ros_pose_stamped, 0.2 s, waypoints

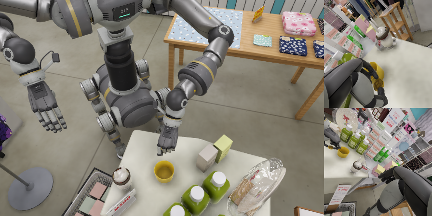R 488 -350 265, 0 0 -100, 100 0 0, 81, tips 13 -10 103, 18 89 104, 3 89 105, -11 90 102, -24 88 86. L 652 -77 58, 0 0 -100, -64 76 0, 13, tips 14 -21 91, 15 -56 92, 5 -37 54, -9 -35 48, -18 -35 44. Camera 1004 -271 806, -55 30 -78, 50 87 -2
right_pose: {position: {x: 0.4885, y: -0.3504, z: 0.2645}, orientation: {x: 0.707, y: 0.707, z: 0.000, w: 0.000}}
right_gripper: {position: 0.0806}
right_thumb: {thumb_x: 0.0125, thumb_y: -0.0103, thumb_z: 0.1033}
right_index: {index_x: 0.0178, index_y: 0.0890, index_z: 0.1043}
right_middle: {middle_x: 0.0033, middle_y: 0.0895, middle_z: 0.1053}
right_ring: {ring_x: -0.0106, ring_y: 0.0899, ring_z: 0.1022}
right_little: {little_x: -0.0237, little_y: 0.0878, little_z: 0.0858}
left_pose: {position: {x: 0.6525, y: -0.0773, z: 0.0576}, orientation: {x: -0.343, y: 0.939, z: 0.000, w: 0.000}}
left_gripper: {position: 0.0128}
left_thumb: {thumb_x: 0.0141, thumb_y: -0.0212, thumb_z: 0.0909}
left_index: {index_x: 0.0147, index_y: -0.0557, index_z: 0.0920}
left_middle: {middle_x: 0.0055, middle_y: -0.0374, middle_z: 0.0545}
left_ring: {ring_x: -0.0088, ring_y: -0.0355, ring_z: 0.0482}
left_little: {little_x: -0.0182, little_y: -0.0347, little_z: 0.0440}

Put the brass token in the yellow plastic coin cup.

right_pose: {position: {x: 0.4887, y: -0.3506, z: 0.2641}, orientation: {x: 0.707, y: 0.707, z: 0.000, w: 0.000}}
left_pose: {position: {x: 0.6838, y: -0.0974, z: 0.0674}, orientation: {x: -0.343, y: 0.939, z: -0.001, w: 0.000}}
left_gripper: {position: 0.0000}
left_thumb: {thumb_x: 0.0147, thumb_y: -0.0243, thumb_z: 0.0894}
left_index: {index_x: 0.0155, index_y: -0.0514, index_z: 0.0902}
left_middle: {middle_x: 0.0055, middle_y: -0.0375, middle_z: 0.0545}
left_ring: {ring_x: -0.0090, ring_y: -0.0357, ring_z: 0.0480}
left_little: {little_x: -0.0178, little_y: -0.0347, little_z: 0.0439}
